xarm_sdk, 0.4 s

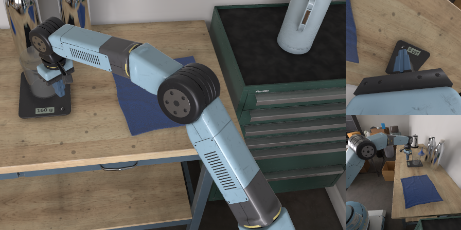R 775 539 130, -1 0 -100, -58 82 0, 0. Camera -163 428 1155, 61 -17 -77, -17 -98 8
arm.set_servo_cartesian([774.9, 539.0, 130.5, 179.9, -0.3, -144.9])
arm.set_gripper_position(0)

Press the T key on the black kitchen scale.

arm.set_servo_cartesian([777.6, 545.0, 125.9, 179.8, -0.1, -144.7])
